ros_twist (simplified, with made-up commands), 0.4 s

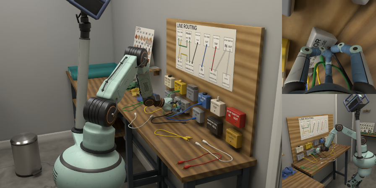R 572 361 48, 91 2 -42, -42 -1 -91, 3, tips 0 0 124, 12 7 135, -13 6 135. Base. Camera -280 -1251 714, 32 90 -29, 94 -35 -2

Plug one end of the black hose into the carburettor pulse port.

twist: {linear: {x: 0.005, y: 0.005, z: 0.005}, angular: {x: 0.00, y: 0.00, z: 0.00}}
gripper: {position: 0.013}
thumb: {thumb_x: 0.000, thumb_y: 0.000, thumb_z: 0.003}
index: {index_x: 0.000, index_y: 0.000, index_z: 0.000}
middle: {middle_x: 0.000, middle_y: 0.000, middle_z: 0.000}
cmd_vel: {linear: {x: 0.000, y: 0.000}, angular: {z: 0.000}}
